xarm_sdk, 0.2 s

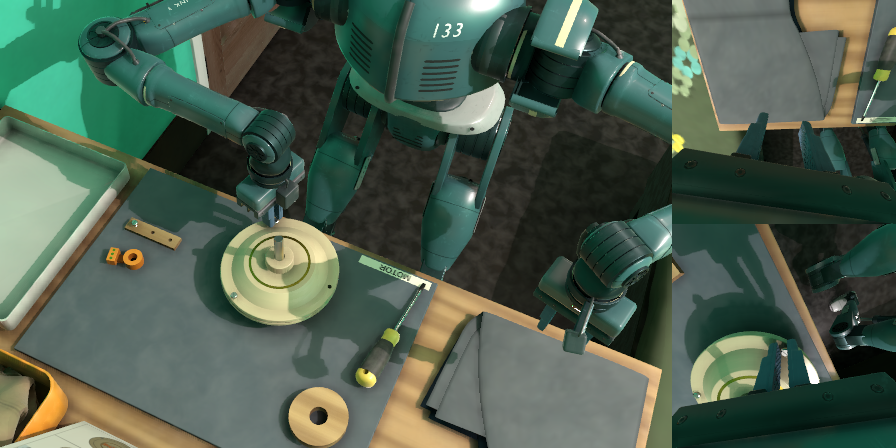R 335 -122 74, -1 -1 -100, -97 26 1, 10. L 401 363 191, 0 0 -100, -26 -97 0, 40. Base. Camera 938 228 1104, -51 -20 -83, -42 91 4
right.set_servo_cartesian([335.4, -121.6, 74.3, 179.7, -0.8, -104.9])
right.set_gripper_position(80)
left.set_servo_cartesian([400.9, 362.8, 190.6, 179.8, 0.1, -14.9])
left.set_gripper_position(311)
base.move(0.0, 0.0, 0.0)

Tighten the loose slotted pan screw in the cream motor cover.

right.set_servo_cartesian([332.9, -120.5, 74.3, 179.8, -0.9, -129.3])
right.set_gripper_position(60)
left.set_servo_cartesian([400.9, 362.8, 190.7, 179.8, 0.1, -14.9])
